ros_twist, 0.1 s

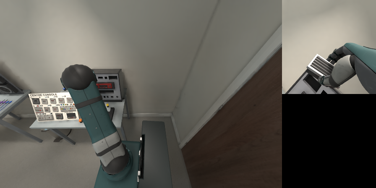R 466 -574 446, 45 -56 -70, 31 -63 71, 44, tips 15 17 124, 21 76 125, 4 77 125. Base. Head -86 45. Camera -55 92 902, 4 -71 -70, -100 -6 0

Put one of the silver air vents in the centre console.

twist: {linear: {x: -0.157, y: -0.111, z: -0.122}, angular: {x: -0.42, y: -0.29, z: -0.29}}
gripper: {position: 0.029}
thumb: {thumb_x: 0.000, thumb_y: 0.000, thumb_z: 0.000}
index: {index_x: 0.000, index_y: 0.000, index_z: 0.000}
middle: {middle_x: 0.000, middle_y: 0.000, middle_z: 0.000}
cmd_vel: {linear: {x: 0.000, y: 0.000}, angular: {z: 0.00}}
head: {pan: 0.00, tilt: 0.00}
